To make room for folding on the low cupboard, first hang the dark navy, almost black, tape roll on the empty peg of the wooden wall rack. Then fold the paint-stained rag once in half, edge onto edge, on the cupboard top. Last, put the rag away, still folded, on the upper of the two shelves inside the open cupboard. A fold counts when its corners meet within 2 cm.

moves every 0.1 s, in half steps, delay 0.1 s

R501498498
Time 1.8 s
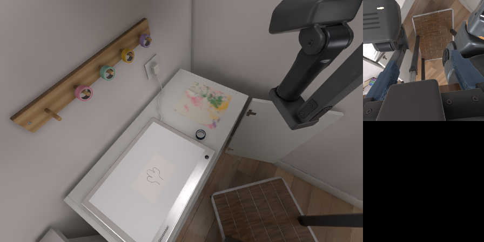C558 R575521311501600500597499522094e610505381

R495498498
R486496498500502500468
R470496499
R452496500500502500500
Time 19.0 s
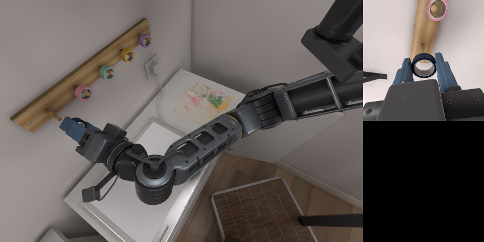C558 R431583300415503553522593530041e552601320

R466498511499500502500
R466498511
R470496513
R474496514
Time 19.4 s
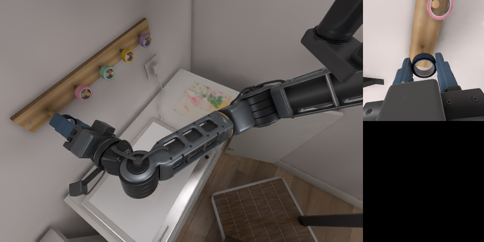C558 R423584303416503554522593530041e547597320

R474498514
R476496515
R476494515
R478498514
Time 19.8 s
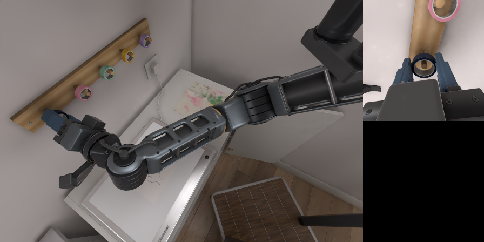C558 R417584307416503553522593529041e544594320

R484500510
R491504505
R497504501
R503504499500500500519
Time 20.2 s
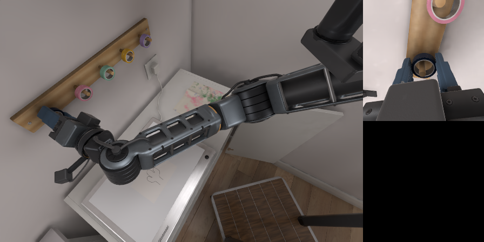C558 R413585309415503553522593529041e542592320

hold
R503498499
Re496494505
hold
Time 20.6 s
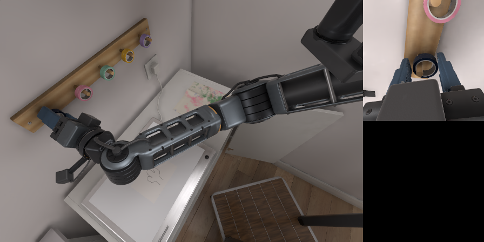C558 R413586309415503553522593529052e542592320

hold
R503496497
R512496492
R524496485
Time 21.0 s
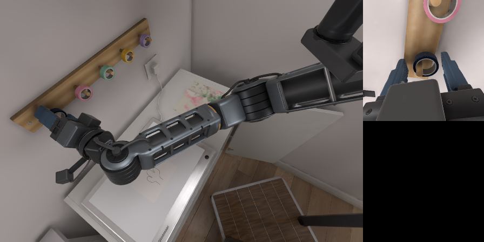C558 R413586309415503553522593529060e542592320

R540496474
R552494467500500500468
R561496462
R561496462
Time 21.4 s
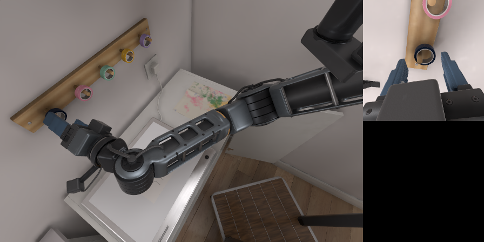C558 R422585303415503553522593529060e546596320

R552496467e525520494
R538496475e515512496
R521496488
hold
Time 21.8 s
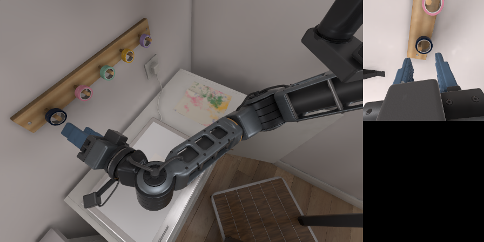C558 R432586297415504553522593529036e552601318

hold
hold
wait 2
R511500496499502497500
R523508497497502492500
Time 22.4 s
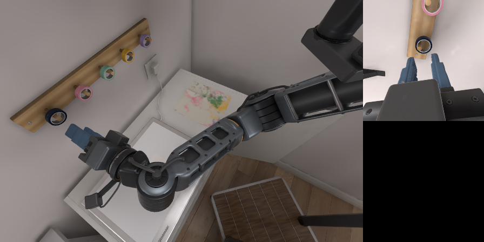C558 R432586297415503553522593529028e552601318

R541518497495502487500
R559526496493502481500
R578538492490502474500e548532491
R593546494488504468500e556536488
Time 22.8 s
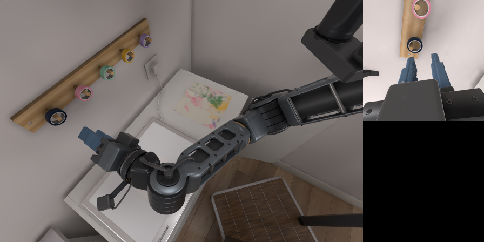C558 R440590297417513554531592526028e558605317

R602550494488506464500e560536479
R604552493488506464500e563536473
R601550495488504464500e563532472
R596550502490500465500e566530471
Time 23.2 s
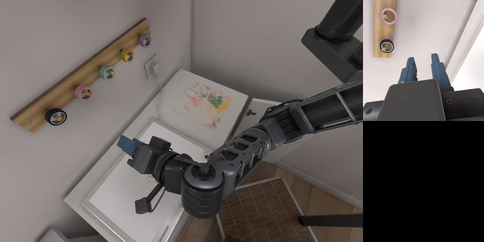C558 R460600296424537554553583517028e571613313

R583548511492496465500
R568548524495490467500
R553546537499484469500
R540544547501478470500
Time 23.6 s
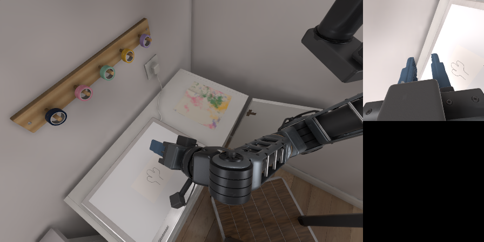C558 R477611298434558548571568515028e586619306

R531540553500474471500
R526538558501472474500
R526540558501472474500
R528540559502472472500
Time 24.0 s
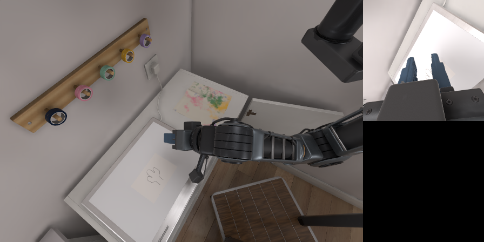C558 R484620310440571537580553529028e598622297

R528538559502472472500
R528538559503472475500
R528538559503472475500
R528538559502472472500
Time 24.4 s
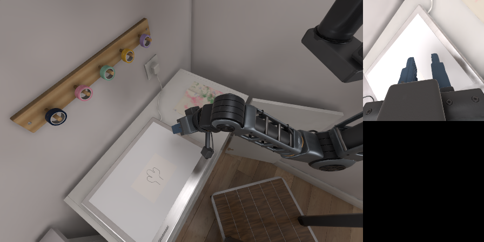C558 R489629323448581526580537547028e599623295

R529538562502472472500
R530538560501470474500
R529536562501472474500
R527536561501472474500
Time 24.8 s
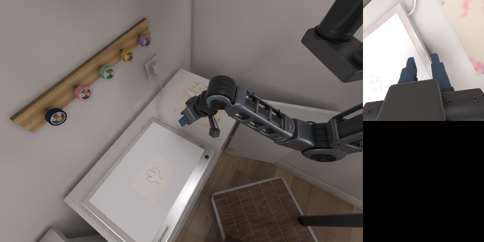C558 R495638336460590518574521564028e598622303

R530534560501472474500e494488566
R529534557503474475500
R525528551502478477500
R519522540501480483500
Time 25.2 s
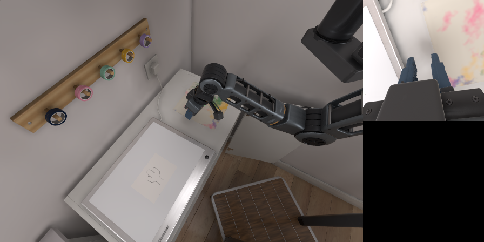C558 R501647349474596512562507578028e597620316

R514514526500486489500
R510508516501492492500
R506502507
hold
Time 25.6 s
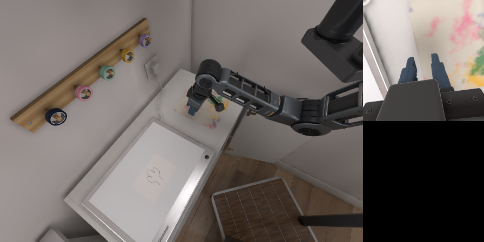C558 R504651355483598510553500585028e596618322

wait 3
R499496497
R498496499
hold
hold
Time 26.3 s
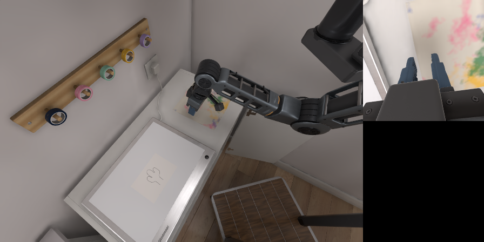C558 R504651356483598511553500585028e596618323

hold
R498506499497500497500
R496518500493500490500
R492532503490500484500
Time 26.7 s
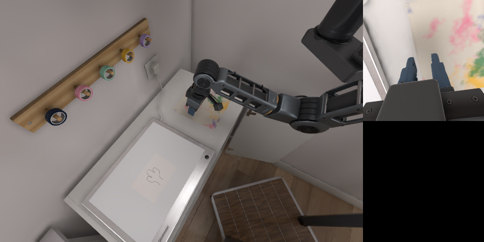C558 R503653356485598509553500585028e596617324

R490542502488500479500
R492542503489500482500
R496532500491500487500
R498520499
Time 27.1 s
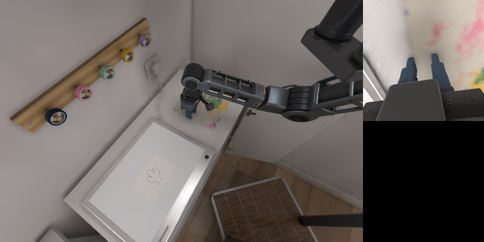C558 R501662357498600501553500585028e589613332

R500510500
R501504498
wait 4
R503502499
hold
R502500496
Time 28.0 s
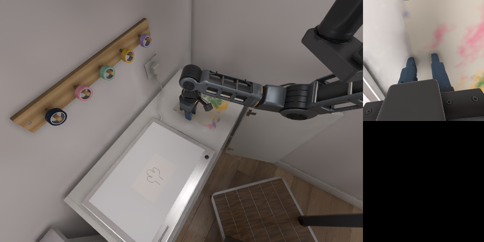C558 R501663357500600499553501585028e587612333

hold
R501502498
hold
hold
R503502499500500500490
R503502499500500500490
R503502499500500500490
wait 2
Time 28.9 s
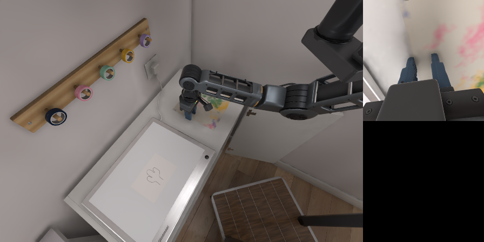C558 R501663357500600499553501585028e587612333

R502502496501500498490
R502502496501500498491
R503502497500500500491
R503502499500500500492
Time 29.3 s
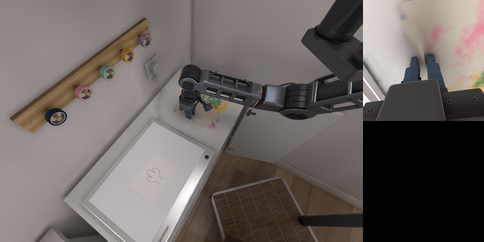C558 R501663357500600499553500585012e587612334

hold
R503502499500502500495
hold
hold
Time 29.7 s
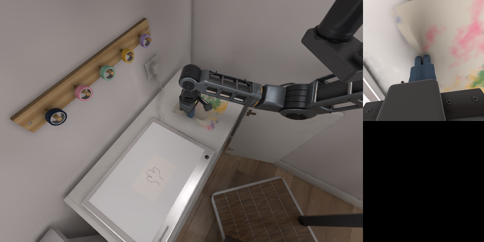C558 R501663357500600499554501584002e587612333

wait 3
R503500497497500503500
R503496499491500505500
R504492502482500510500
R505486502476498515500
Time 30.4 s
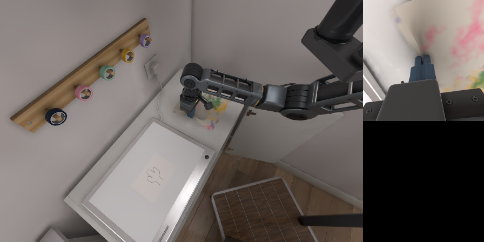C558 R501663357497600495554506584002e588612333

R506482505472500518500
R506480505469500519500
R506480507469500519500
R506480507469500519500
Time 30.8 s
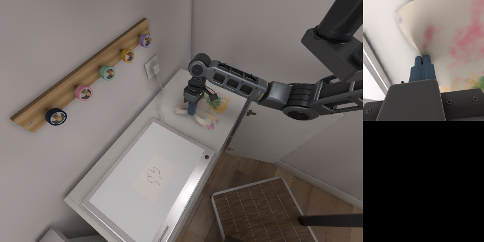C558 R502660358485595474551530581002e591613334

R507482508469500519500
R510482511468500518500
R511484514468500518500
R510486516469500519500
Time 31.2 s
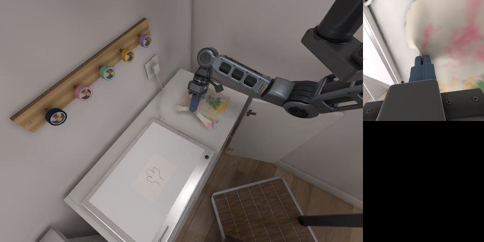C558 R504657361472584453545554571002e593612336

R511486518470500517500
R514486522473500516500
R518488528479500512500
R523492532485500509500
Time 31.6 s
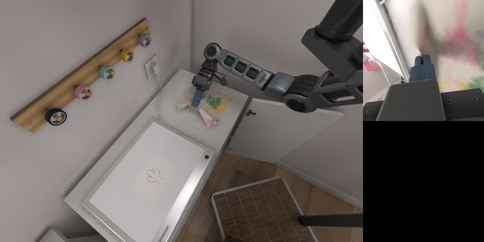C558 R506654366463569438537573558002e593610340

R526494538
R528498544
R528500546500496500500
R527502543500492500500
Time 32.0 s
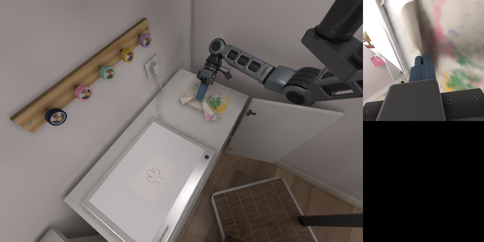C558 R511654374461565434535576554002e594607345

R524504535500486500500
R518504528501480498500
R511500518501474498500
R508498510500472500500
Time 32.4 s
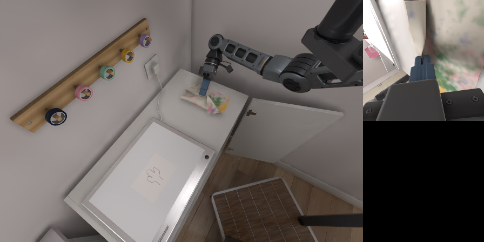C558 R516656382470565430528576558002e591601354

R505496504500476500500
R504496502500484500500
R503496499502492501500
hold
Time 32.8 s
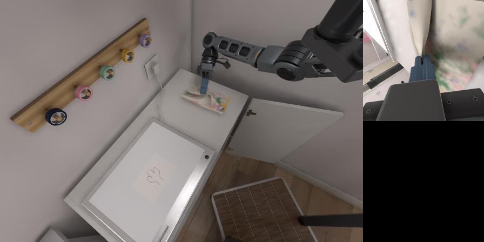C558 R516656383480564426519577561002e584593360

R501496498
hold
R501496498500498500500
R501496498500494500500
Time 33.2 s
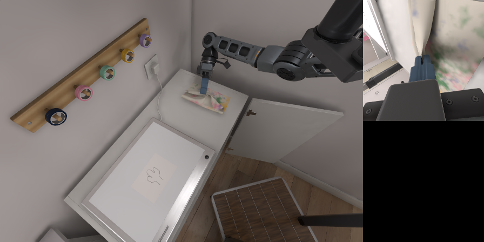C558 R516656383481565426519576562002e584593360

R500496500500488500500
R502496501498480499500
R504496502498474499500
R502496501500478500500
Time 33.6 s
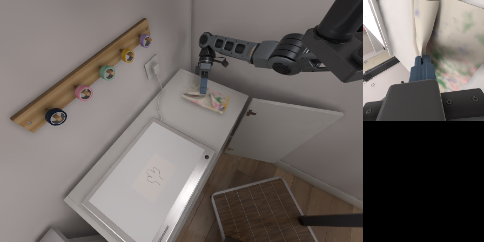C558 R516656383489564424512577563002e579589362

R502494501500484500500
hold
hold
hold
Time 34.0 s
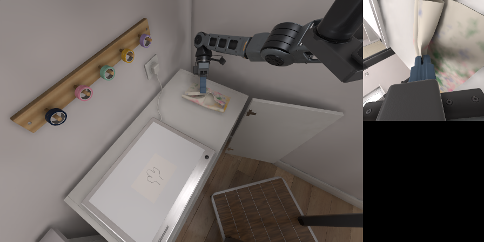C558 R516656384497564423506577564002e571582365

hold
hold
hold
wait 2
R501498498503506499500
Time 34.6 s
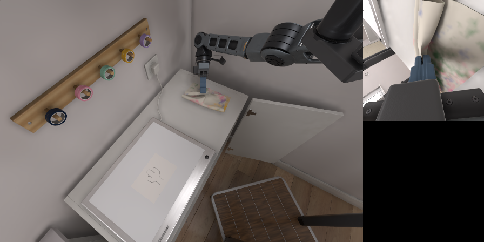C558 R516655384497564423506577564002e571582364

R503498499504514500500
R504498500504524500500
R504496502505534498500
R504498502507538499500
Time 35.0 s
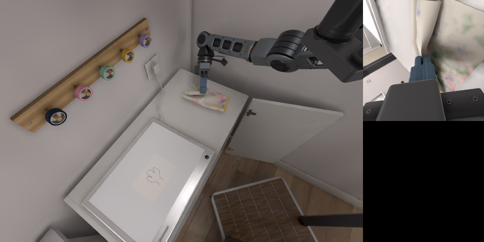C558 R517656384490566426513575565002e578588363

R505498502507538499500e565548468
R505498504507538499500
R505498504507536499500
R504498502505528498500
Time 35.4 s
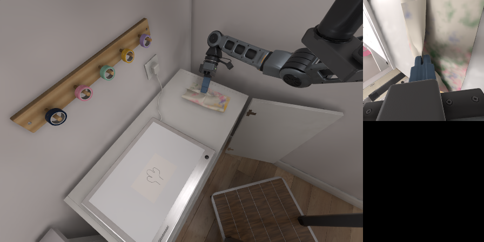C558 R517656385471570435532571562002e592599356

R502498501504520500500
R502498501503510499500
hold
R501496498
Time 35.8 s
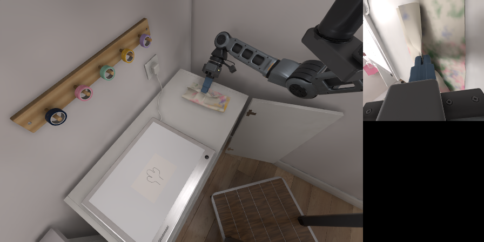C558 R518656386462572442542569559002e597604350

hold
hold
R502498501500506500500
R503498503501512498500
R506498505503518499500
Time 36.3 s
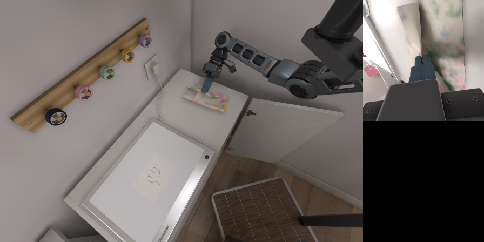C558 R518656386461572443544569557002e597605350

R507500508503524497500
R506500505503522497500
R503498503503514499500
R502498501
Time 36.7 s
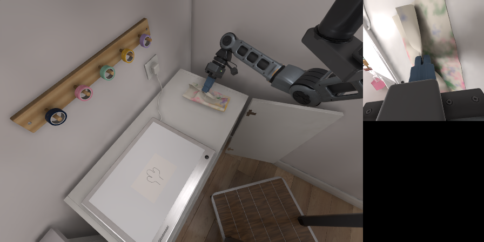C558 R519656388454574451553567552002e600608345

R500498500500502500500
hold
R501496498
hold
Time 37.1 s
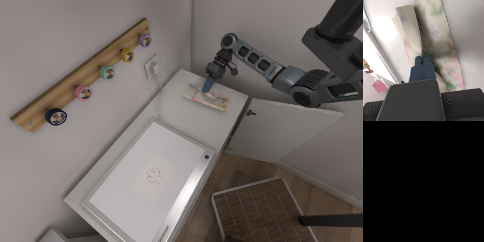C558 R519657388453574452554567551002e601609344

hold
hold
R504498502500496500500
R505500504500492500500
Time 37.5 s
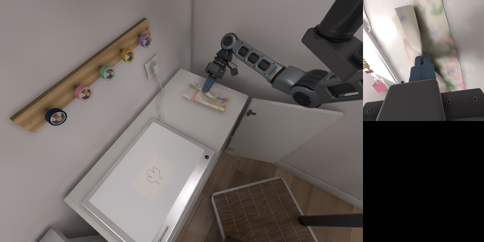C558 R519657388453574452554567551002e601609344

R507502510500486500500
R509504513500482500500
R509502513503484499500
R507500508503488499500
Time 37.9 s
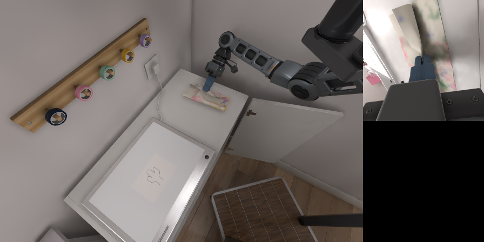C558 R521658390459574447548567556002e599605349

hold
R503498499500498500500
hold
hold
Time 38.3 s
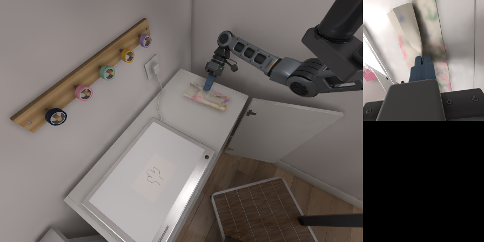C558 R521658391461575446546566559002e598604351

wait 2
R500496500500500500520
hold
R501496498
hold
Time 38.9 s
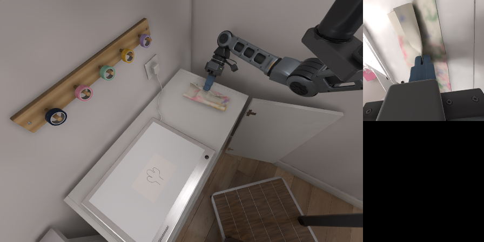C558 R521658391461575446546567559002e598603352

hold
hold
hold
hold
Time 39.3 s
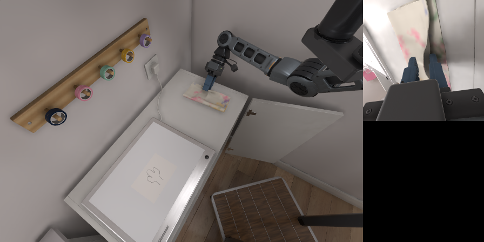C558 R521658391461575446546566559022e598604351

hold
hold
R504492502503500499500
R506486507506500496500
R509476513511500494500
